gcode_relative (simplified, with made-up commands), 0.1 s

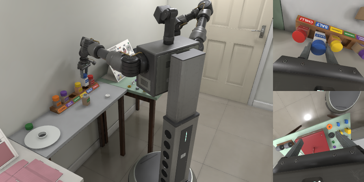R 372 -369 262, 0 0 -100, -31 95 0, 110. L 710 281 150, 13 6 -99, -47 88 -1, 46. Base. Camera -904 927 996, 70 -51 -51, -59 -81 0

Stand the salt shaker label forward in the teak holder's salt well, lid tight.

T2 G91 G1 X-0.3 Y0.1 Z-0.4 A0.0 B0.0 C0.0 S32.9
